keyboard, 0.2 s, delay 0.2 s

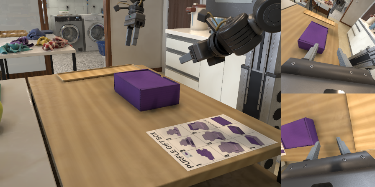R -42 183 1179, -16 95 -27, -45 17 88, 55. L 157 165 800, -34 42 84, 88 -18 44, 62. Base. Camera 351, 0 33 94, 100 0 0

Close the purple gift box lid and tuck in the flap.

esc
